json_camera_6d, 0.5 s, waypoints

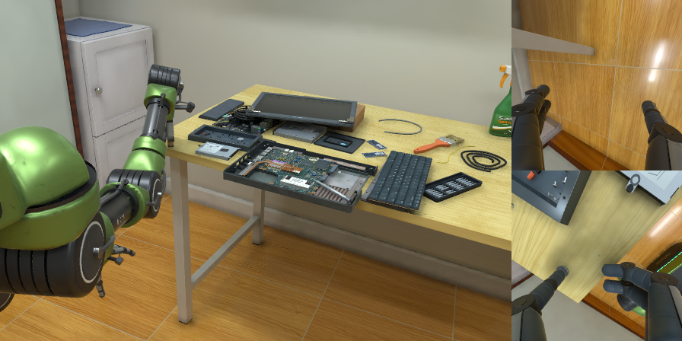R -262 -81 1380, -6 83 56, 24 56 -79, 53, tips 0 -55 146, 12 15 131, -12 15 130. L -435 315 1473, 20 60 77, -43 76 -49, 126, tips 0 75 145, 12 -74 147, -12 -74 147. Camera 1314, 3 -89 -45
{"right": {"position": [-0.262, -0.081, 1.380], "rotation": [0.970, -0.082, 0.230, 0.236, 0.559, -0.795], "gripper": 0.053, "thumb": [0.000, -0.055, 0.146], "index": [0.012, 0.015, 0.131], "middle": [-0.012, 0.015, 0.130]}, "left": {"position": [-0.435, 0.315, 1.473], "rotation": [0.883, 0.235, -0.407, -0.427, 0.763, -0.486], "gripper": 0.126, "thumb": [0.000, 0.075, 0.145], "index": [0.012, -0.074, 0.147], "middle": [-0.012, -0.074, 0.147]}}

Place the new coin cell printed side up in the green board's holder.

{"right": {"position": [-0.261, -0.074, 1.362], "rotation": [0.970, -0.080, 0.231, 0.236, 0.552, -0.799], "gripper": 0.052, "thumb": [0.000, -0.054, 0.146], "index": [0.012, 0.015, 0.131], "middle": [-0.012, 0.014, 0.130]}, "left": {"position": [-0.435, 0.315, 1.473], "rotation": [0.883, 0.236, -0.406, -0.427, 0.763, -0.485], "gripper": 0.126, "thumb": [0.000, 0.075, 0.145], "index": [0.012, -0.074, 0.147], "middle": [-0.012, -0.074, 0.147]}}
